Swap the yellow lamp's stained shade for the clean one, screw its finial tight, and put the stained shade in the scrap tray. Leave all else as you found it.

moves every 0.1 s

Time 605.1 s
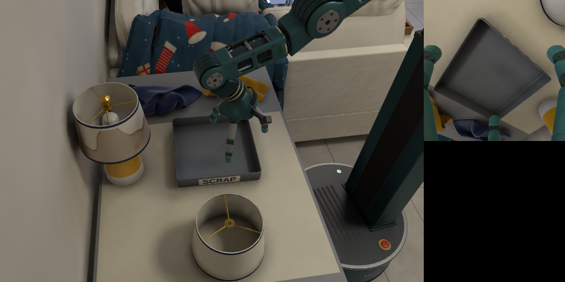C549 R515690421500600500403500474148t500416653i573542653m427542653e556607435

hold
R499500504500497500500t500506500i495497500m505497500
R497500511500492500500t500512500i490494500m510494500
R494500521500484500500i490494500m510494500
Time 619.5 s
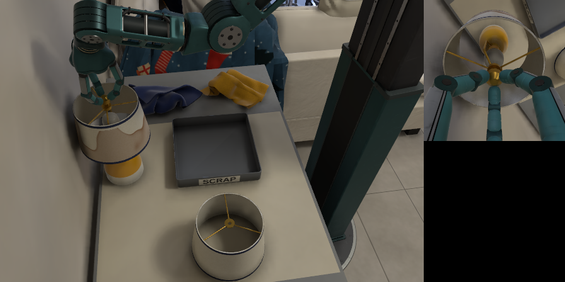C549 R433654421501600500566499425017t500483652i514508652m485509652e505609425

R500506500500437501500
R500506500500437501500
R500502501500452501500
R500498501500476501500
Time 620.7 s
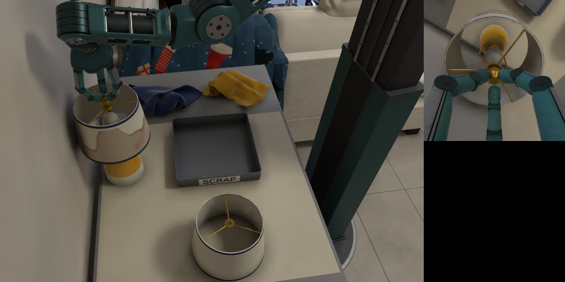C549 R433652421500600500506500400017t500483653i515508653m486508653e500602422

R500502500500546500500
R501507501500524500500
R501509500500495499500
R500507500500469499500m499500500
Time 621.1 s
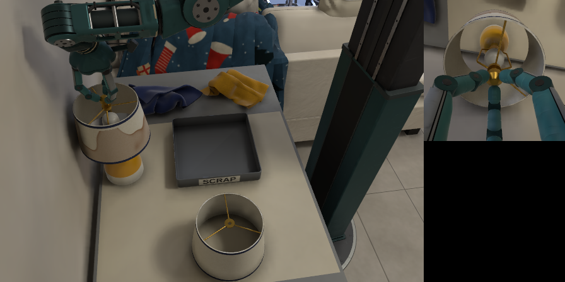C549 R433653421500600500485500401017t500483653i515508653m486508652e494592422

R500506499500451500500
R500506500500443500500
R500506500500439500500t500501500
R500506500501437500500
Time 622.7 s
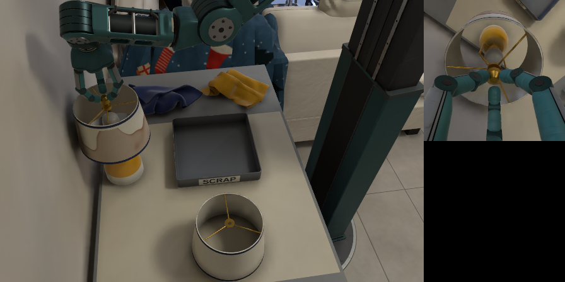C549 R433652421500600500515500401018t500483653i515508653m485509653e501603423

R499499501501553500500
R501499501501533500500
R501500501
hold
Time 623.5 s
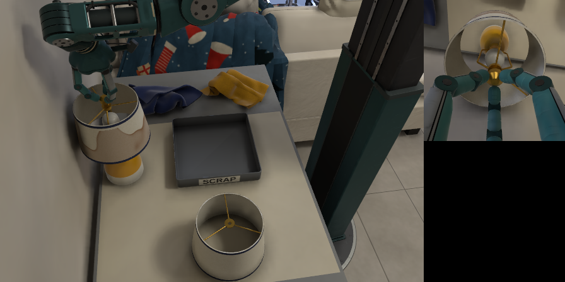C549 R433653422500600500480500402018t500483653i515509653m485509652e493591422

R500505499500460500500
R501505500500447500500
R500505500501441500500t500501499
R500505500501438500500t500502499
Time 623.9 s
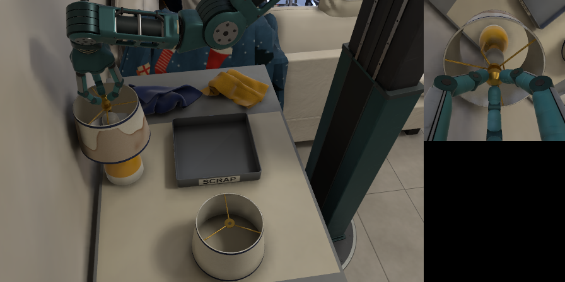C549 R433653421501600500551499414018t500482653i515508652m485509653e503606423

R500505500500438500500m501500500
R501505501500438501500
R500505501500439501500
R500501500500455501500t500502499
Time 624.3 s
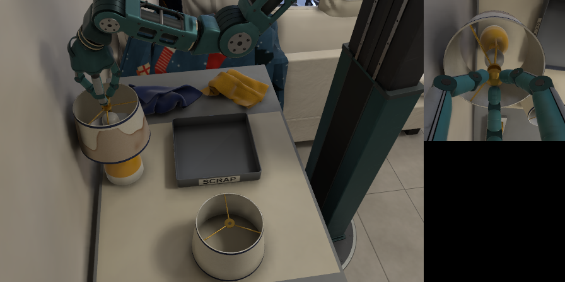C549 R433653421500600500598500481018t500482653i515508652m485509653e511616430

R499496500
R499495500499511500500t500503499
R499497500499539500500t500501500
R501499499500556500500t500499501
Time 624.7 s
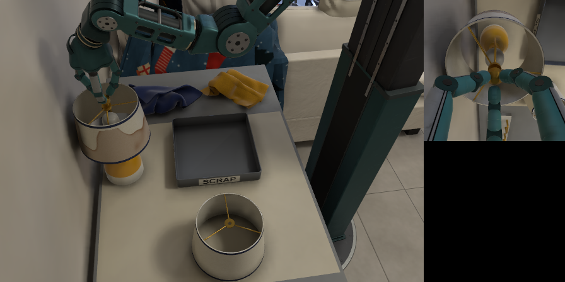C549 R433652421500600499590499457016t500485652i515508653m486508653e511615429

R501499499501561500500
R500499500501561500500
R499499500501561500500
R498499501501560500500
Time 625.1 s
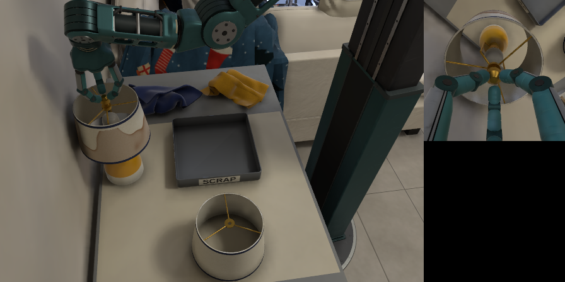C549 R433652421500600500526500403017t500483653i515508653m486508653e502605423

R498499501500557500500
R500502501500544500500
R501507501500523500500
R501509500500496499500
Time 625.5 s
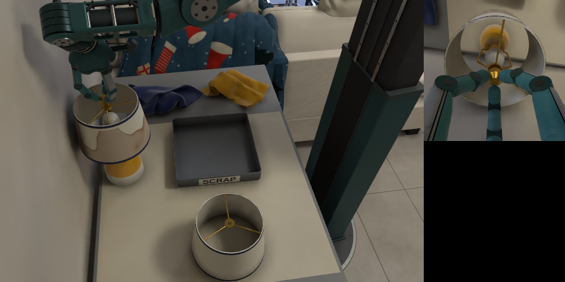C549 R433653422500600500476500403017t500483653i515508652m486508653e493591422

R500506500500469500500
R500506500500451500500
R500506500500442500500
R500506500501439500500
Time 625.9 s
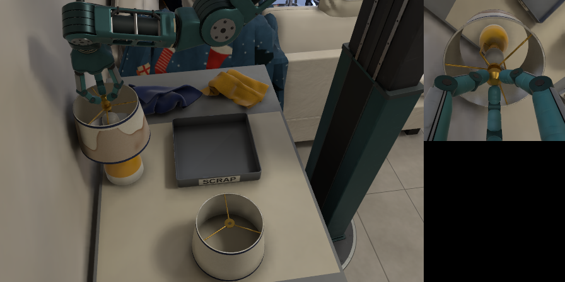C549 R433653421500600499541499409017t500483653i514508652m486508653e501604423

R500506501501438500500
R500506501500437500500
R500506501500437500500
R500504501500445501500
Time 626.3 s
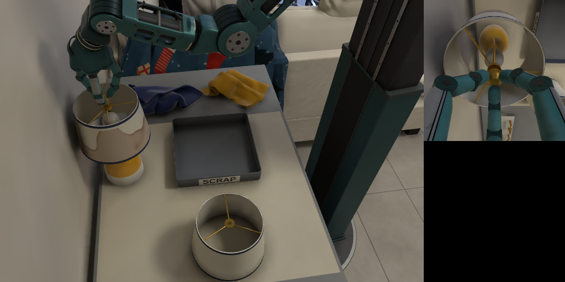C549 R433653421501600500596499472017t500483653i514508652m485508653e510615429

R500499501500466501500
R500496501500494501500
R500497500500526501500t500501499i501500500
R500498499500549500500
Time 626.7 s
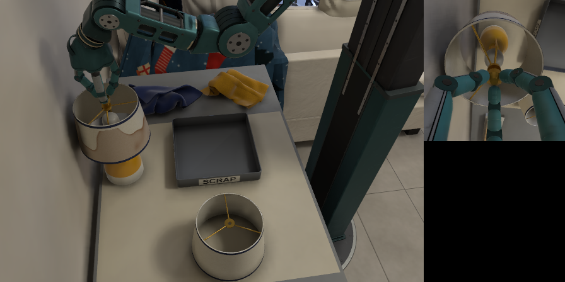C549 R434653422501600500594499466017t500483652i515509653m485508653e512616430

R500498499500559500500
R499498499500561501500
R499499499501561500500
R499499499501561500500t500500501i499500500
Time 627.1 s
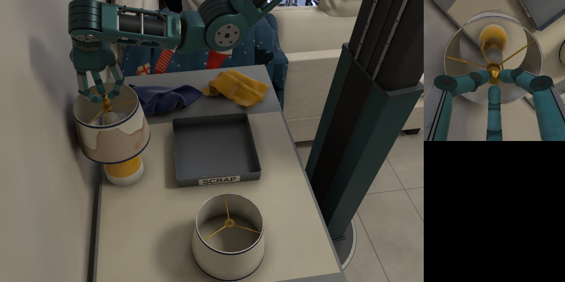C549 R434652421500600499536499407017t500484652i515509653m486508653e504607424

R498499500501560500500
R499501501501553500500
R500504501500533500500
R501509501500508500500
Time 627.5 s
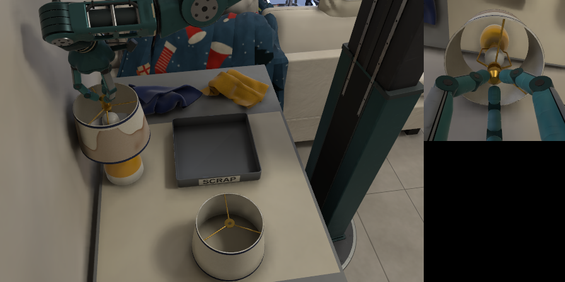C549 R433653421500600500476500403017t500484653i514508652m486508653e493591422

R501508500500479500500
R500506499500458499500t500499500
R500506500500445499500
R500506500500440500500
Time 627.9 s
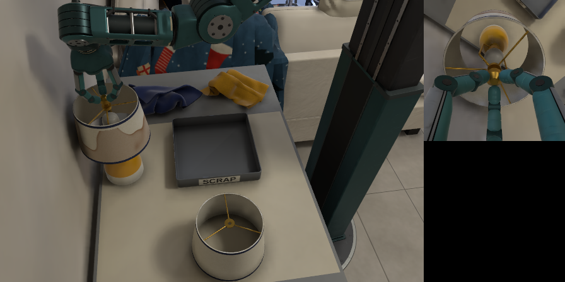C549 R433653421500600500533499406017t500483652i515508652m486508653e500602422

R500505500500438500500
R500505500500437500500
R500505500500437501500
R500505500500439501500
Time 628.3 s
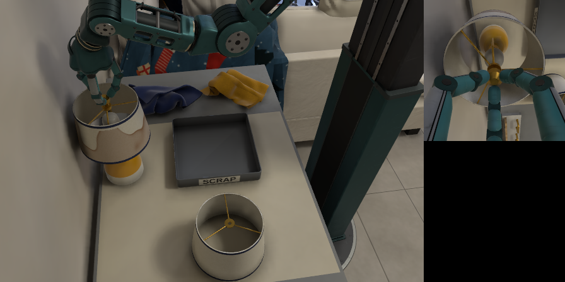C549 R433653421501600500593499464017t500483652i515508652m486508653e510614428

R500501501500457501500
R499496501
R499495500500514500500
R500497500500542500500
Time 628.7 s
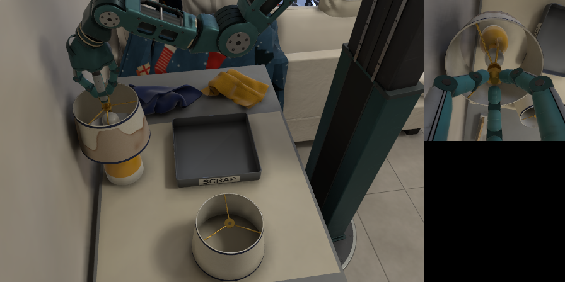C549 R433652421501600500596499474017t500483653i515508653m486508653e511616431

R500499499500557501500
R500499500500560501500
R499498500501561500500
R499499500501561500500
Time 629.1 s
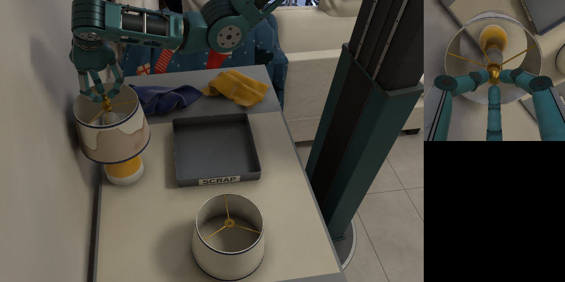C549 R434652421500600499544499410017t500483653i514508653m486508653e505608424

R498499500501560500500
R499500500500558500500
R500499501500542500500
R501499502501520500500
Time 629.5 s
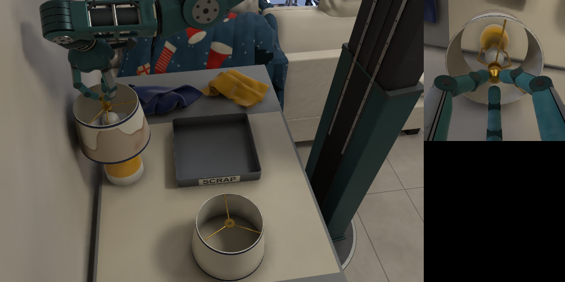C549 R433652422500600500477500403017t500483653i514508653m486508653e494592422

hold
hold
hold
hold
hold
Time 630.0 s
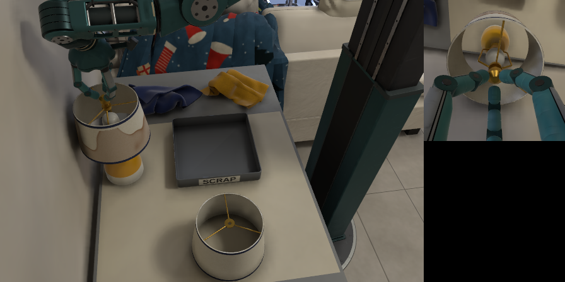C549 R433652422500600500476500403017t500483653i514508653m486508653e493591422

R499501499
hold
R500500499499500500500
hold
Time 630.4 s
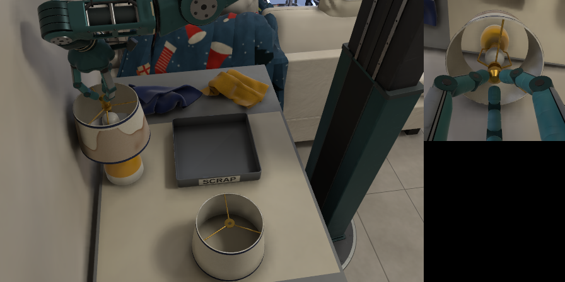C549 R433652421500600500476500403017t500483653i514508653m486508653e493591422

hold
R500505500
R500509500500497500500
R500508500500480500500
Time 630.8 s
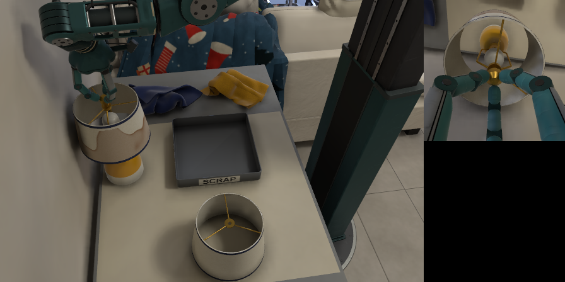C549 R433653421500600499477499403017t500483652i514508652m486508653e493591422

R500506500500462500500
R501505500500449500500
R500505500501442500500
R500506500501439500500t500501500
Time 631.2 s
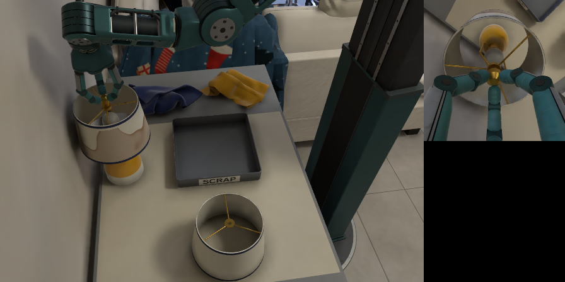C549 R433653421500600499540499408017t500483652i515508652m486508653e503606423

R500505500500438500500
R500505500500438500500
R500505500500438500500
R500502501500453501500
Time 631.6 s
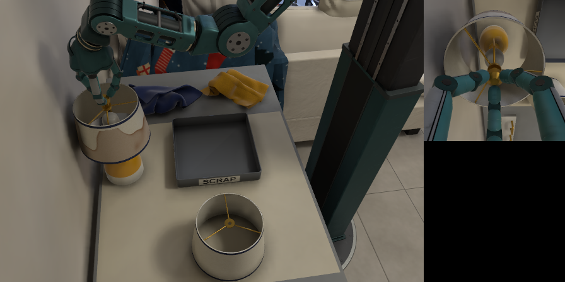C549 R433653421501600500596499471017t500483653i515508652m486508652e511615429

R499497501499477501500
R499495500499508500500
R499496499500537500500
R500499499500555500500
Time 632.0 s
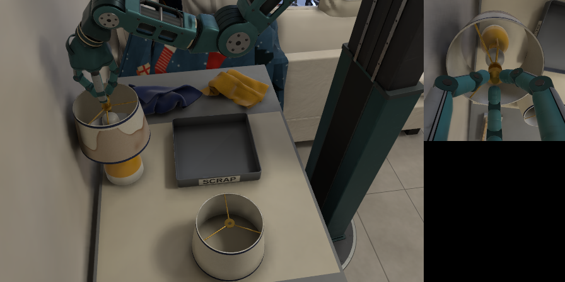C549 R433652421501600500595499469017t500484653i515508653m485508653e511615429

R500500500500561500500
R500500500500561500500
R499499500501561500500
R499499500501560500500
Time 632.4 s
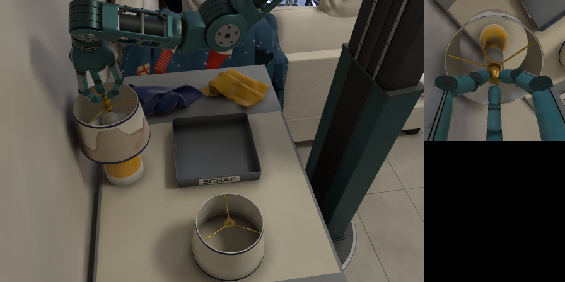C549 R433652421500600499538499407017t500484653i514508653m485508653e503606423

R499499500501558500500
R500502501501546500500
R501506501500525499500
R501509500500499499500
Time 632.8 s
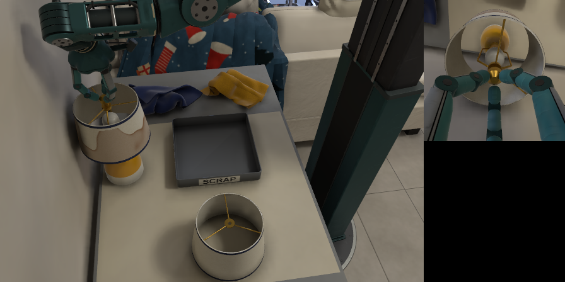C549 R433653421500600500476500403017t500484652i514508652m485508653e493590421

R501507499500473500500
R501506499500455500500t500499500
R501506500500445500500
R500506500500439500500
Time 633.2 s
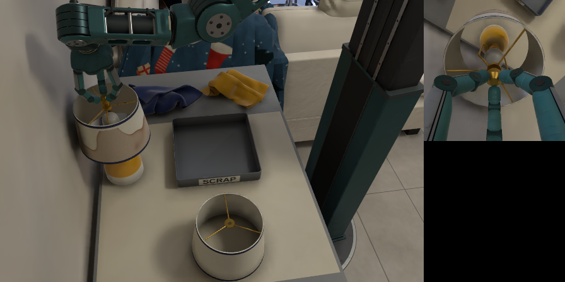C549 R433653421500600500527500404017t500483652i514508652m485508653e501603423

R500505500500437500500
R500505500500437500500i501500501
R500506500500437500500
R499504500500441501500t500500501
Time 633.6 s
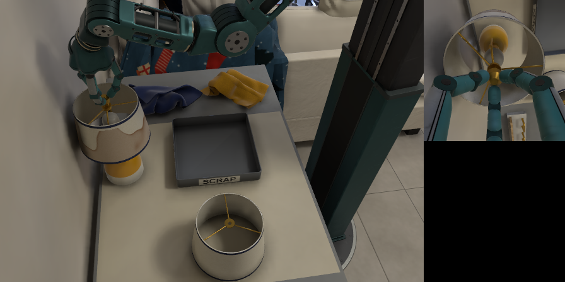C549 R434653421501600500591499459017t500483652i514508652m485508653e510615428

R499500500500462501500
R499495500500488501500
R499495500500520500500
R500497500500545500500
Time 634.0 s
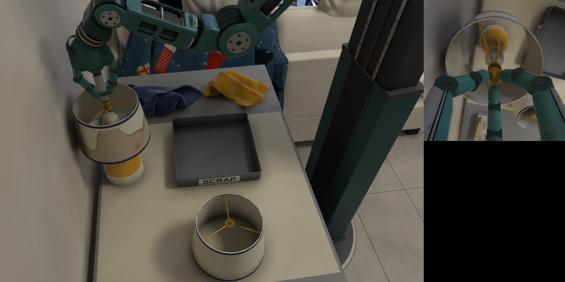C549 R433652421501600500598499479018t500483653i515509653m485508653e511616430

R500499499500558501500
R500499499500561501500
R499499500501561500500
R499500500501561500500
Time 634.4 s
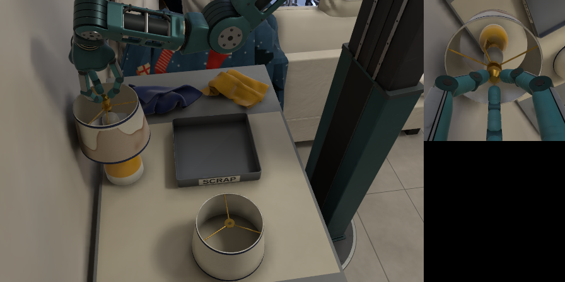C549 R434652421500600499549499413018t500483653i515509653m486508653e504608424

R499500500501559500500
R499500501500556500500
R500503502500538500500
R501508502
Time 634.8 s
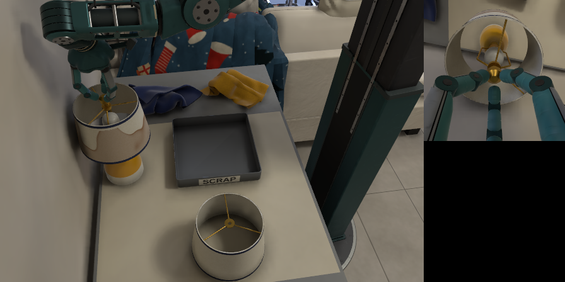C549 R433652421500600500478500402018t500483653i515509653m486508653e493592422

R501509500500486500500
R500506499500463500500i499500500
R500506499500448500500t500500499
R500506499500441499500i499500500
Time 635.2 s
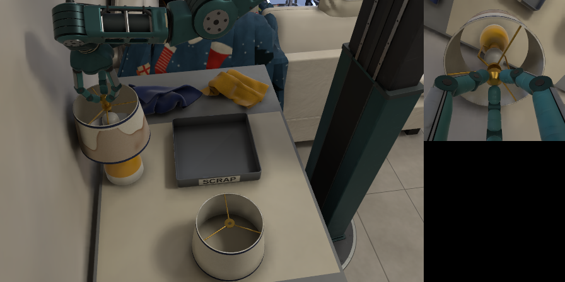C549 R433653421500600499517499401018t500482653i515509653m486508653e499601422

R500505500501438500500t500501499
R500505500500437500500
R500505500500437501500
R500505500500437501500
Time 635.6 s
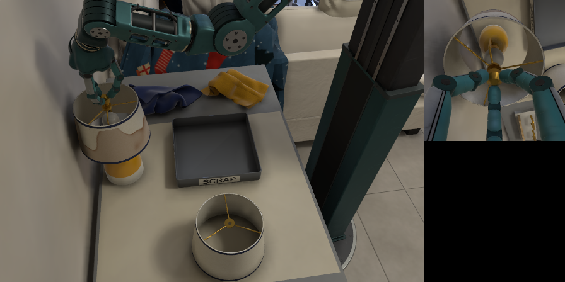C549 R433653421501600500586499449018t500482652i515509652m486508652e509614427

R500502501500451501500t500502500
R499497500500474501500
R499495500500504501500
R500497500500534500500
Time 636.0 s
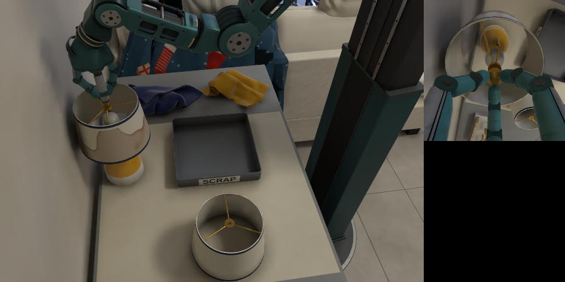C549 R433652421500600500599500485017t500484652i515508653m485508653e512616431

R501498500500553500500t500499500
R500498499500560501500
R499499499501561501500
R498500500501561500500
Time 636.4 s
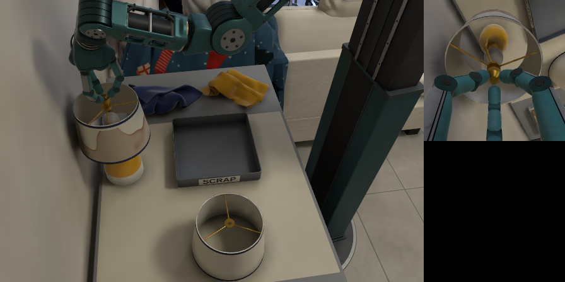C549 R434652421500600499559499419017t500483652i514508653m486508653e506609425

R498500500501560500500
R499500501500558500500
R500499501500548500500
R501499502501528499500
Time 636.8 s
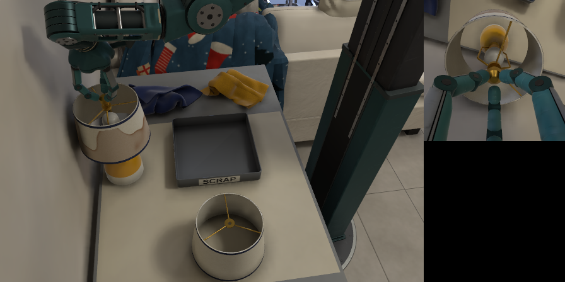C549 R433652421500600500484500401017t500483652i514508653m486508653e494594422

R501499501
R500500500500501500500
R500500499
hold
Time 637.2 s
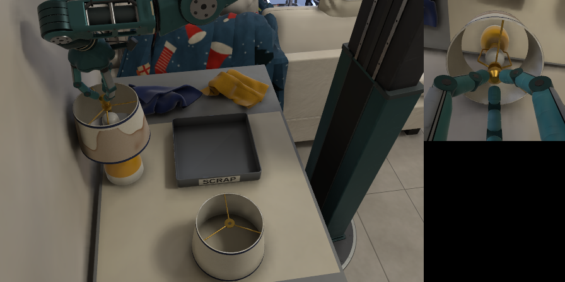C549 R433652422500600500475500403017t500483652i514508653m486508653e493590422

hold
R499505500
R499510500499496500500
R500509499499479500500
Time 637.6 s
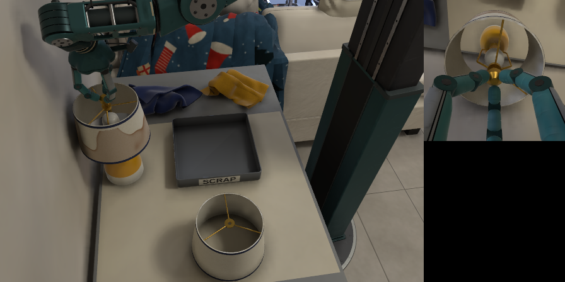C549 R433653421500600500477500403017t500483652i514508652m486508652e493590421

R500506499500460500500
R500506499500447500500
R500506500500441500500i501500500
R500506500500438500500t500501500
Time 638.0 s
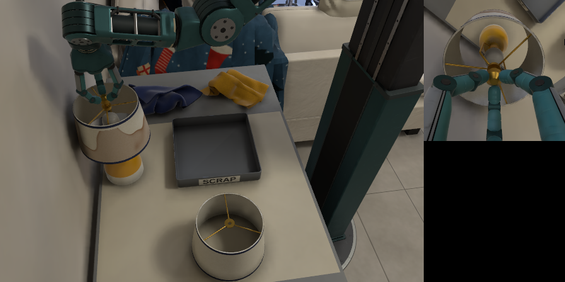C549 R433653421500600499542499409017t500483652i514508652m486508652e503606423

R500506500501438500500
R500505500500438501500
R500505500500439501500t500501501i500500501
R499501501500455501500
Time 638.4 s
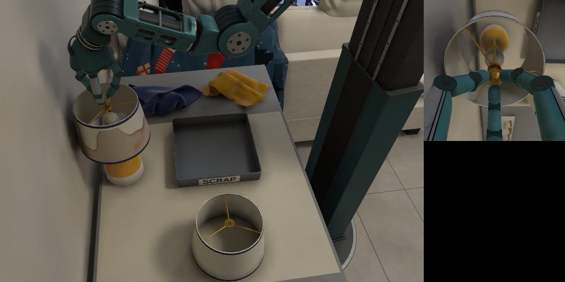C549 R433653421500600500596500472017t500483652i515509652m486508652e511616430

R499496500500479500500
R500496499499511500500
R500497499499539500500
R500499499500556500500
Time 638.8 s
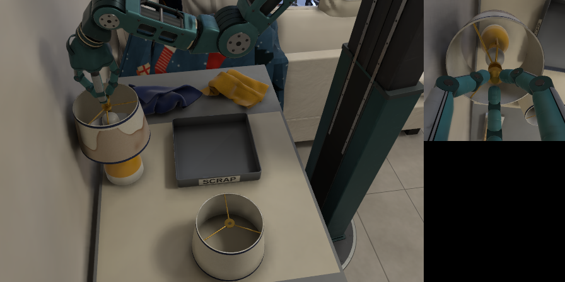C549 R433652421500600499594499466017t500484653i515509653m485508653e511616429

R500498500501561500500
R500499500501562500500
R499500500500561500500
R498500500500560500500
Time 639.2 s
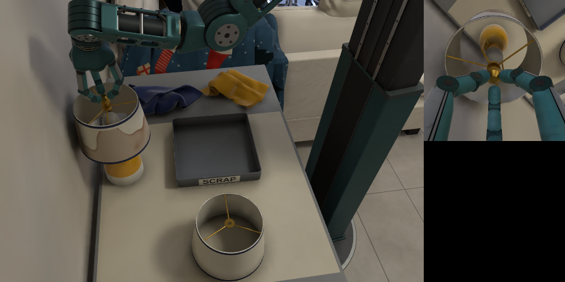C549 R433652421500600499536499407017t500484653i515509653m485508653e502605423

R499500501501557499500
R500502501501544499500t500499499
R501506500500523500500
R501508499500496500500
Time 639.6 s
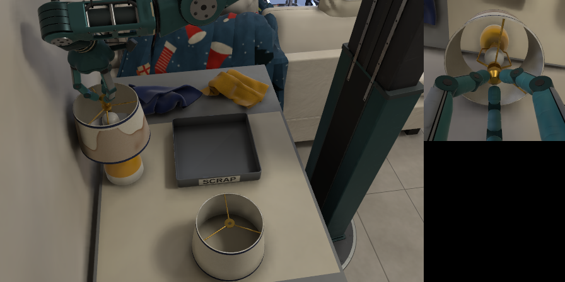C549 R433653421500600500476500403017t500483652i515509653m485508653e493590421

R501506499500470500500
R501506499500453500500
R500506500500444500500
R500506500500440500500t500500501
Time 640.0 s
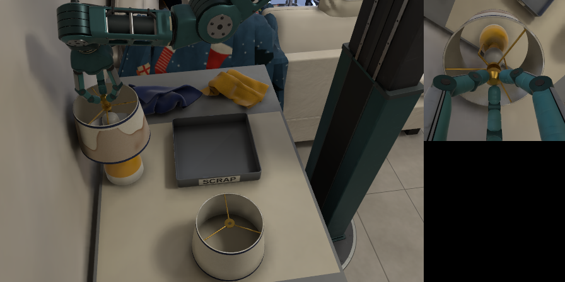C549 R433653421500600499529499404017t500483652i515508652m485508653e501603423

R500505500500438500500
R500505500500437500500
R500506500500437500500
R500504500500443501500t500500501
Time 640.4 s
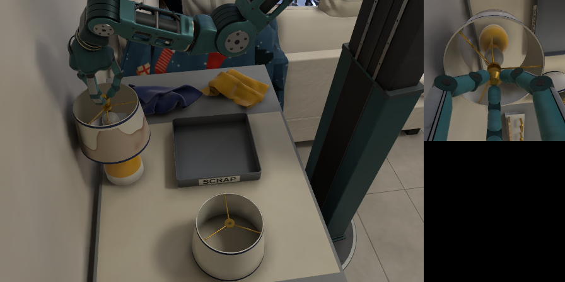C549 R434653421501600500592499460017t500483652i515509653m485508653e510615428

R500499501500464501500
R499495501500490501500
R499496500500523500500
R499498499500547500500
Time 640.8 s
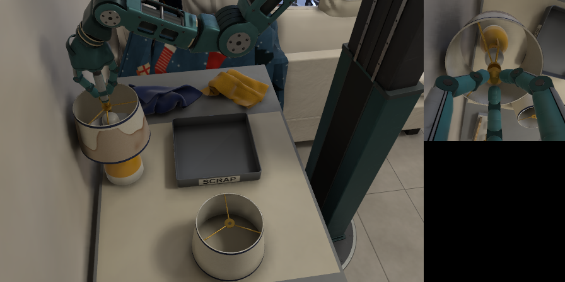C549 R433652421501600500597499477017t500483653i515509653m486508653e511616430

R500499499500559501500
R500499499500561501500t500500499
R499499500501561500500
R498500500501561500500
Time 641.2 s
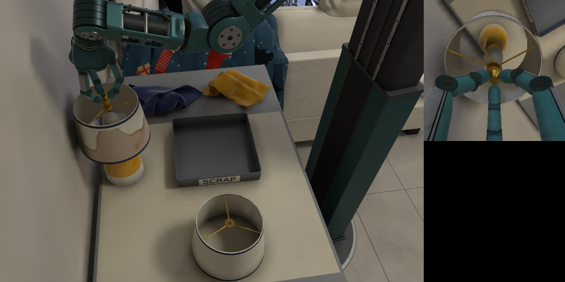C549 R434652421500600499548499412017t500483652i515509653m486508653e504607424

R498500500501559500500
R499500500500554500500
R500503501500536500500
R501509501500513500500
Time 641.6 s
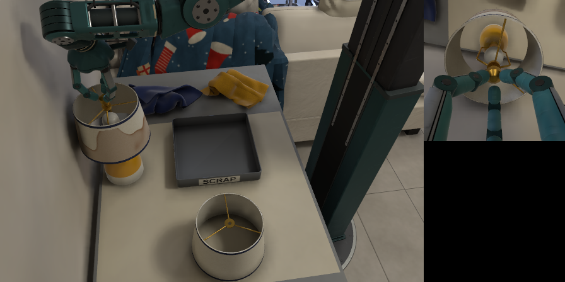C549 R433652421499600500478500402017t500483652i515509653m486508653e493591421

R501509500500484499500
R500506500500461499500
R500506500500447500500
R500506500500441500500t500500501
